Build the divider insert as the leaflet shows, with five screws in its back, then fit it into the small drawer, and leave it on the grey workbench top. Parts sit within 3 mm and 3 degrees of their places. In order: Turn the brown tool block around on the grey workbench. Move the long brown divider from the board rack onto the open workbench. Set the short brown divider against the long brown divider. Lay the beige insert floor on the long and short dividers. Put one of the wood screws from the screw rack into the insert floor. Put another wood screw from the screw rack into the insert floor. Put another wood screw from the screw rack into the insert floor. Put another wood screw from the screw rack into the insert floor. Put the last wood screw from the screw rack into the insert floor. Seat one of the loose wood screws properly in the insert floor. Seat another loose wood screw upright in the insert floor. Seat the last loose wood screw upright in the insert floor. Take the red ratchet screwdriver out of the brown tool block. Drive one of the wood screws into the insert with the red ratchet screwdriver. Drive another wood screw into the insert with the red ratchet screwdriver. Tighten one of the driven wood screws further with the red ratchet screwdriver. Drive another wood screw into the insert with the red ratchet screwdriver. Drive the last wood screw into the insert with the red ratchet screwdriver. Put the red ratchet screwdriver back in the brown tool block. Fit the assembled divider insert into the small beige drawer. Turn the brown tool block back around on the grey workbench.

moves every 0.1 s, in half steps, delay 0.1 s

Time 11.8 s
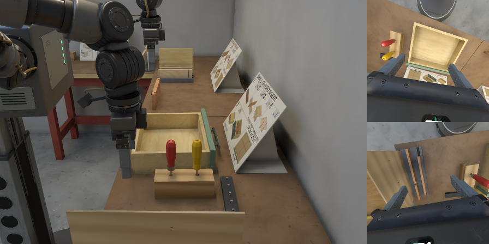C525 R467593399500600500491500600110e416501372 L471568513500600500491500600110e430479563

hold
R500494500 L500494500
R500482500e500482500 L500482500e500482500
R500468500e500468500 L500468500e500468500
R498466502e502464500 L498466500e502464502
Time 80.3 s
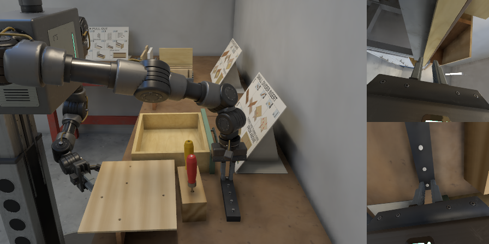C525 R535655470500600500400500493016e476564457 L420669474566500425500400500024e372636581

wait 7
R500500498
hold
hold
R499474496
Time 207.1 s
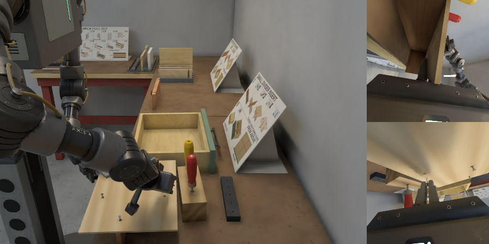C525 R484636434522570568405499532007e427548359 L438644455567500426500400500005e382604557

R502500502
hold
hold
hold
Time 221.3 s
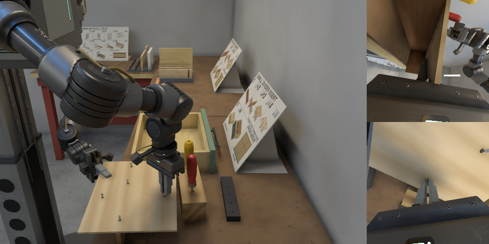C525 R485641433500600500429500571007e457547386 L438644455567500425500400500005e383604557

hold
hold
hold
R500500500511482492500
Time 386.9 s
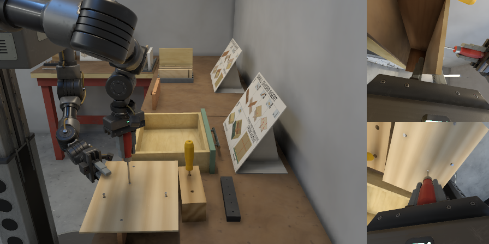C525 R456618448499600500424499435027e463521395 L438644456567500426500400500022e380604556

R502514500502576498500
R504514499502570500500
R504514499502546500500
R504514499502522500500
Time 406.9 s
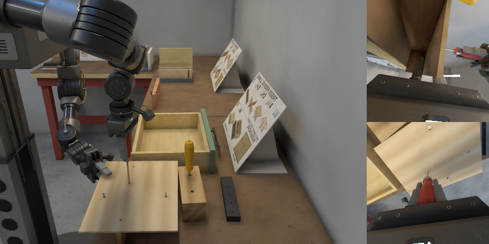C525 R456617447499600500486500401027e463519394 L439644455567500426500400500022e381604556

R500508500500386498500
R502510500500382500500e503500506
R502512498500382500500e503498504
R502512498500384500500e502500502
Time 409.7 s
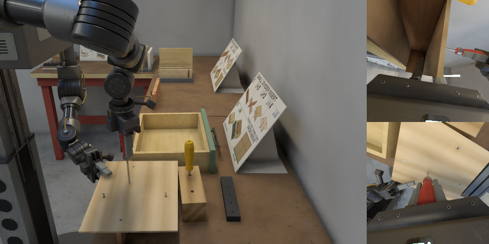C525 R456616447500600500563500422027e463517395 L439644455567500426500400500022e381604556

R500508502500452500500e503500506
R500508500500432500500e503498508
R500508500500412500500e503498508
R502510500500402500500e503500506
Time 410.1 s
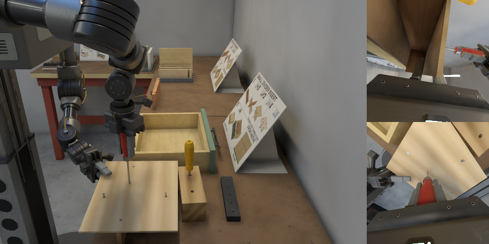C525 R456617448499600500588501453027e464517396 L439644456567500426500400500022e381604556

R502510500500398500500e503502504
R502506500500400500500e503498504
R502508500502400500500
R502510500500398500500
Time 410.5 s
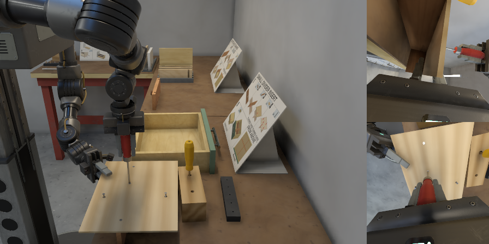C525 R456618448499600500598501520027e465516397 L439644455567500426500400500022e381604556

R502512500500398500500e503502506
R502512500502398500500e501500508
R502514500502406500500e503498504
R502514500502436500500e501504504
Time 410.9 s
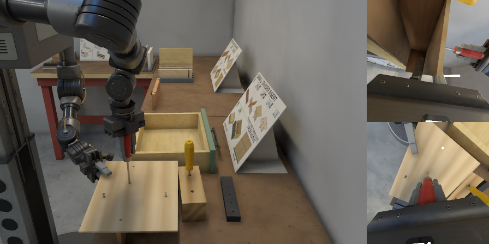C525 R456618448499600500563501578027e465515398 L439644456567500426500400500022e381604556

Re500508500
hold
hold
hold
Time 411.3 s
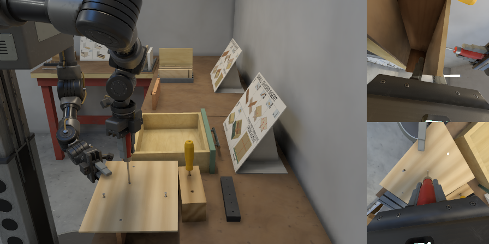C525 R456618448499600500546500589027e465513398 L439644456567500426500400500022e381604556

R500514500500526500500
R500514500500552500500
R500516500502566500500
R500516500502564500500
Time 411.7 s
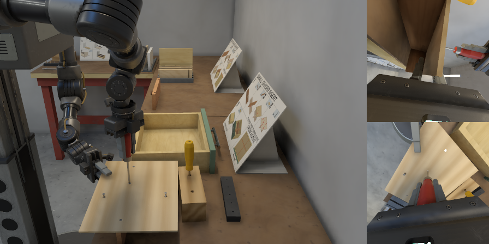C525 R456618448499600499564501577027e465514399 L439644456567500426500400500022e381604556

R500516500502542500500
R500516500502522500500
hold
hold
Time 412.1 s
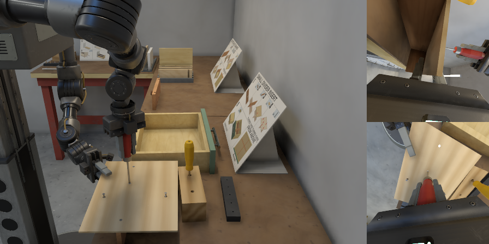C525 R456618448500600499579501562027e465515398 L439644456567500426500400500022e381604556

R502516500502524502500
R502516500502538502500
R500516500502534500500
R500516500502520500500
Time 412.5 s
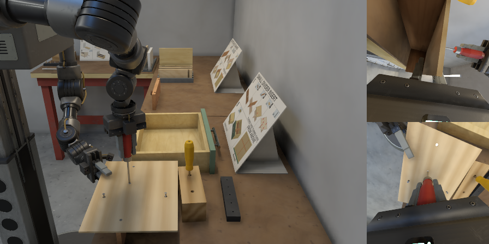C525 R456618448499600500586501552027e465515397 L439644456567500426500400500022e381604556

hold
hold
hold
R500498500502496500500
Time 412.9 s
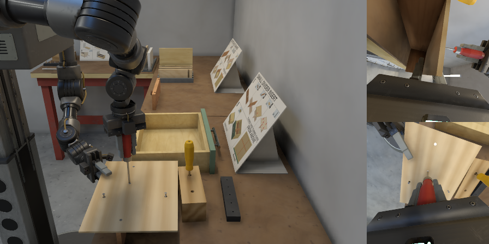C525 R456618448499600500587501549027e465515397 L439644456567500426500400500022e381604556

R500480500502486500500
R500460500502482500500
R500450498502484500500 L498500500500500500478
R491464491500478500500
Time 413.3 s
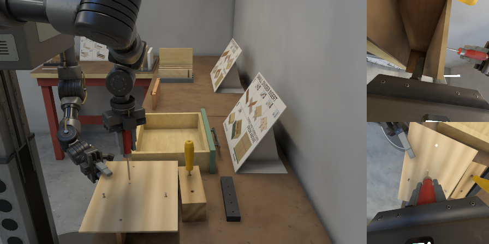C525 R456612448500600501582500557027e464511396 L439644455567500426500400500022e381604556

R479484481500468500500e492480483 L498500500
R465498465500460500500
R451500450500460500500
R444498443500460502500
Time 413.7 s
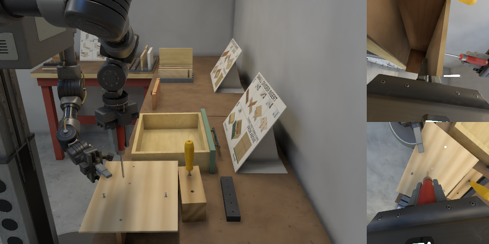C525 R451610443500600501568500573027e463508392 L439644456567500426500400500005e381604556

R444498443498460502500
R455498454498460500500e469518450
R470498470500462500500e470524458
R486498484500476500500
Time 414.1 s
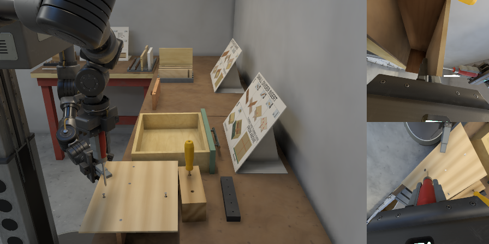C525 R441609433499600500545500589027e456510382 L439644455567500426500400500005e381604556

hold
hold
hold
hold
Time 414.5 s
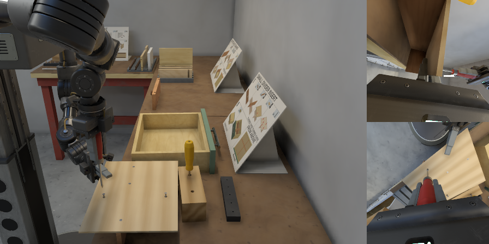C525 R440609432499600500538500592027e454512379 L439644455567500426500400500005e381604556

R502516500500476500500
R502532498500456500500
R500532498500462500500
R500520498502492498500
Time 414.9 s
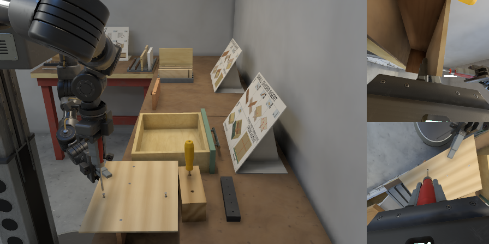C525 R440613431499600500519500598027e453516378 L439644455567500426500400500005e381604556

R500510500500548498500
R500506500500596500500e500500502
R500506500500624500500
R500504500502632500500
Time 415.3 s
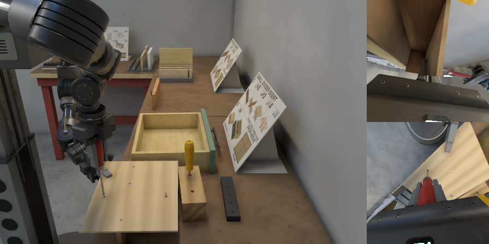C525 R440614431500600500557500582027e453517378 L439644455567500426500400500005e381604556

R500506500502630500500e500500498
R500502500502630500500
R498502502502630500500
R498502502502630500500e500498502
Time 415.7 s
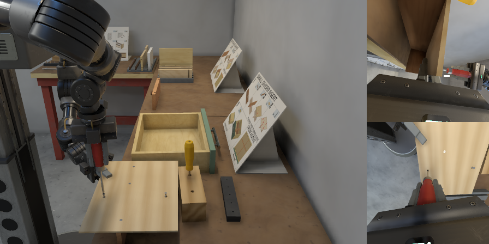C525 R440615431500600500600500508027e454516379 L439644455567500426500400500005e381604556

R498502502502632500500
R500502502502630500500
R498502502500632500500e500512498
R498504502500630500500
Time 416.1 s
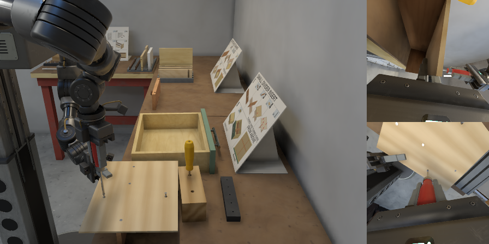C525 R440615431501600500568499427027e454516379 L439644455567500426500400500005e381604556

R500504502502630500500
R500504502502632500500
R500504502502632500500
R500504502500632500500
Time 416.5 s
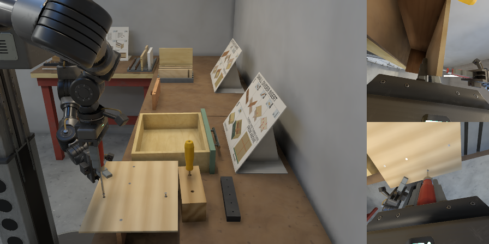C525 R440615431501600499485500401027e454518379 L439644455567500426500400500005e381604556

R503504504500630502500e505498505
R502504502502630502500
R500506502502630500500e502496500
R500506502502630500500
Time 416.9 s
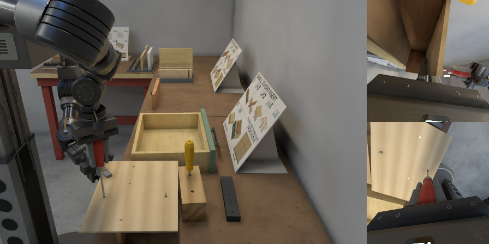C525 R440615432500600499414500450027e455517381 L439644455567500426500400500005e381604556

R500504502500632500500
R502504502502632502500e496500499
R502504500502632502500
R502506500502632500500e487518482
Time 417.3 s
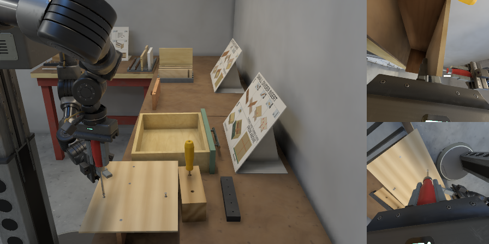C525 R440615432500600499407500536027e456516381 L439644455567500426500400500005e381604556

R502506500502630500500
R500506500502622500500
R500506500502582500500
R500506500502536500500
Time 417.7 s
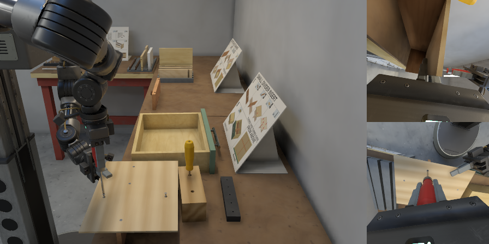C525 R440615432500600499465501594027e454518379 L439644455567500426500400500005e381604556

hold
hold
R500506502502450500500e498504500
R500506502502400500500
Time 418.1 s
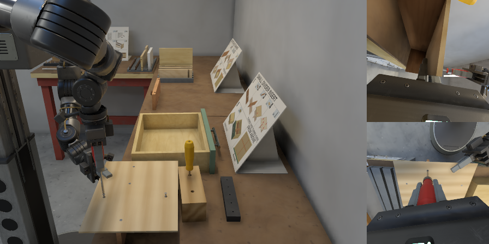C525 R440615431500600499470500596027e454518379 L439644455567500426500400500005e381604556

R500506502502372500500
R500506502502368500500e496506503
R500506502500366500500
R500506502500368500500
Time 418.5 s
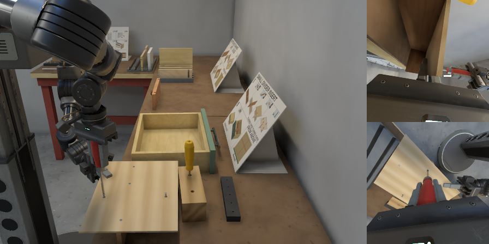C525 R440615432500600499409500541027e454518379 L439644455567500426500400500005e381604556

R500506502502368500500
R498506500502366500500
R498506500502366500500e495508493
R498506500502368500500
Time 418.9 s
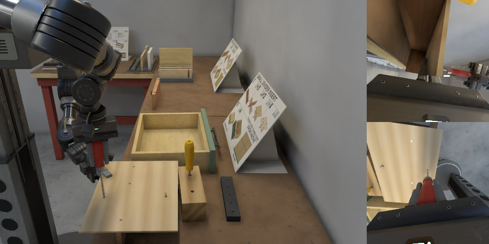C525 R440615432500600499416500445027e453520379 L439644455567500426500400500005e381604556

R500504500500368500500
R500504500500368500500e497506492
R500506500502366502500
R500506498502368502500
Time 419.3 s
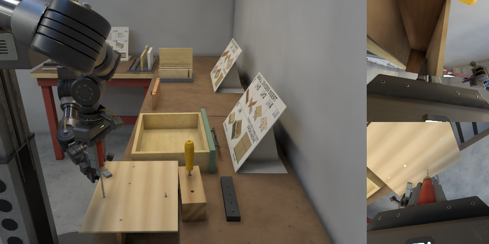C525 R440615432500600499479499402027e453520379 L439644455567500426500400500005e381604556

R502506498502368500500e489508491
R502506498502368500500
R502506500500366500500
R502506500500366500500e497506494
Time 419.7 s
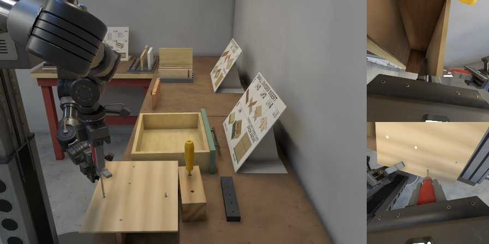C525 R440615431500600500563500422027e452521378 L439644455567500426500400500005e381604556

R502506500502366500500
R502506500502366500500
R502506500502366500500
R502506500502366500500e494504497
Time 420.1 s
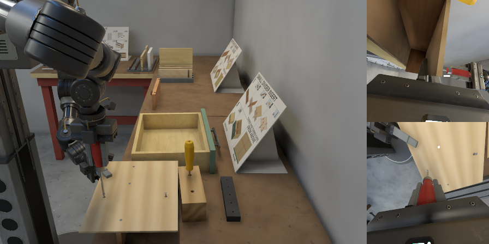C525 R440615431500600500599500512027e451522376 L439644455567500426500400500005e381604556

R504506501500368502500
R502508502500368500500
R502508502500368500500
R502508500502384500500
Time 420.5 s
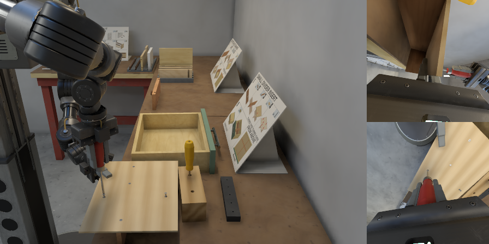C525 R440615431500600500562500579027e451522377 L439644455567500426500400500005e381604556

R502508500502466500500e495506497
R500506500502558500500e498502498
R500506500500614500500
R500508498500628500500e500502498
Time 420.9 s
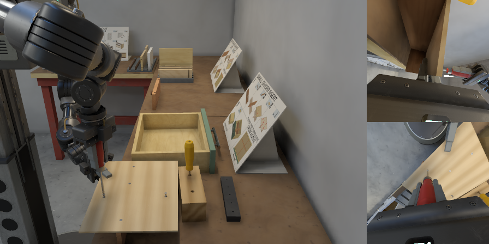C525 R440615431500600500558500582027e451522376 L439644455567500426500400500005e381604556

R500508498502630500500e495500497
R500508498502632500500e495500497
R500508500502632500500e498504500
R498508502500630500500e505504503
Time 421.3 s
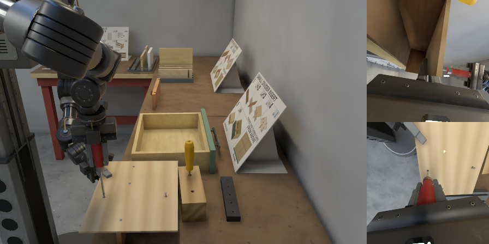C525 R440615431500600500600500507027e451521376 L439644455567500426500400500005e381604556

R498510502500630500500e503508506
R498510502500630500500e504504501
R498510502502630500500e500504502
R498510502502630500500e500506500
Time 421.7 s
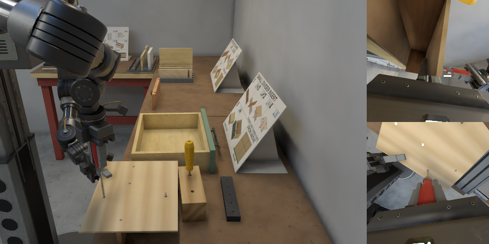C525 R440615431501600499568499426027e452521377 L439644455567500426500400500005e381604556

R498510502502630500500e501506504
R498508502502632500500e502502500
R500508502502632502500e500500500
R500508502502632502500e500502500
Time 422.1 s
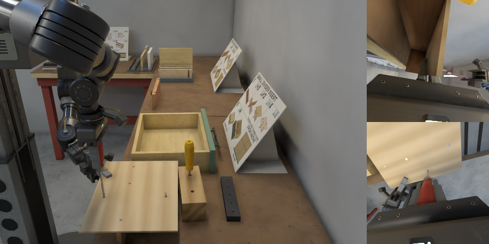C525 R440615432501600499485500401027e453521378 L439644455567500426500400500005e381604556

R500510502502630502500e500502500
R500510502502630500500
R500508502502632502500
R502508500502632502500
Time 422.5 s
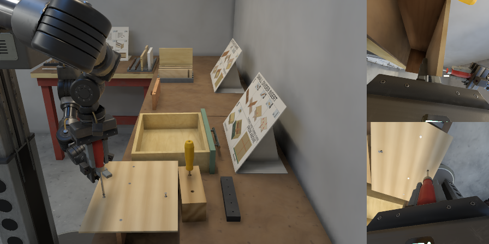C525 R440615432501600499414501450027e454520379 L439644455567500426500400500005e381604556

R502508500502630502500e497500496
R502510500502630502500e497500496
R502510500502632502500e496502499
R500510500502632502500e495504495
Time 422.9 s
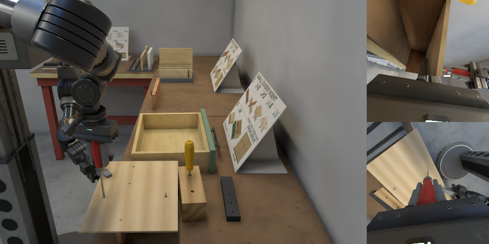C525 R440615432500600499407500536027e454519379 L439644455567500426500400500005e381604556

R500510498502630500500e496504499
R500510498502614500500
R500508500502532502500
R500508502500440502500
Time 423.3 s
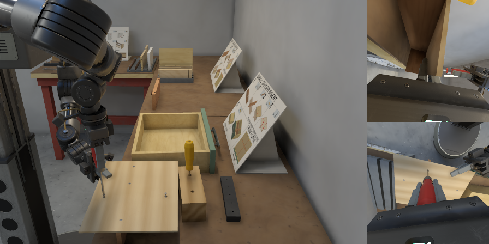C525 R440615432500600499461501592027e454518379 L439644455567500426500400500005e381604556

R500506502500384502500
R498506502500372502500e500508500
R498506500502368502500
R498506500502366500500
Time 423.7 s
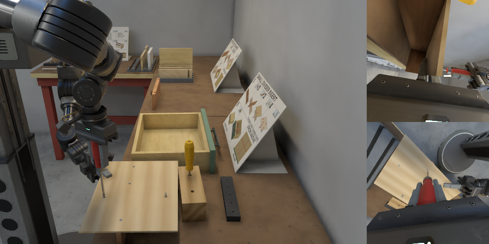C525 R440615432500600499409500542027e454519379 L439644455567500426500400500005e381604556

R498506500502366500500e495506497
R498506500500366500500
R498506500500366502500
R498506500500366502500
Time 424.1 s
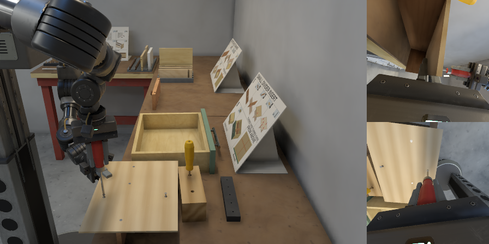C525 R440615432501600499411500455027e454519379 L439644455567500426500400500005e381604556

R498506498502366502500e491508493
R498506498502366500500
R498506498502368500500
R500506500500368500500e495510493
